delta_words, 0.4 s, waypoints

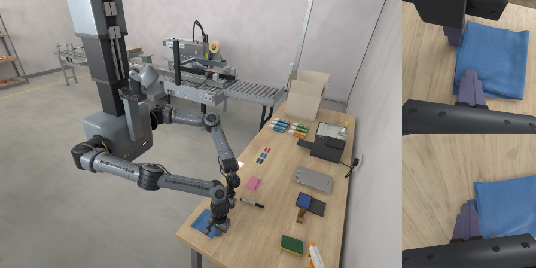R 94 983 665, 5 99 9, -84 0 54, 0. L 105 976 746, -31 83 -47, -84 -1 55, 0. Base. Camera 1898, 0 53 85, 100 0 0

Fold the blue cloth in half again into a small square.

R down 3 tipaway 0 open 1 L right 2 down 3 away 8 tipaway 0 open 1 B500500500
